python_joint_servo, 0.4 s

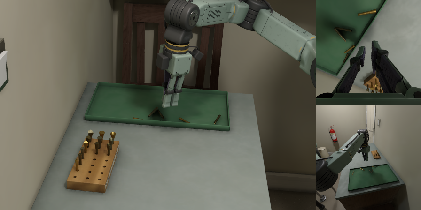R joints 60 96 -74 117 99 -98 25, 667 -4 103, 9 1 -100, -55 84 -4, 13. Torso joints 600. Base. Camera 635 1270 790, 4 -87 -49, -100 -7 4
arm.servo_j([1.041, 1.680, -1.285, 2.037, 1.723, -1.719, 0.440])
arm.gripper.move(0.013)
torso.move(0.600)
base.move(0.000, 0.000, 0.000)

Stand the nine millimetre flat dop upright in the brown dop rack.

arm.servo_j([1.089, 1.733, -1.326, 2.022, 1.814, -1.707, 0.669])
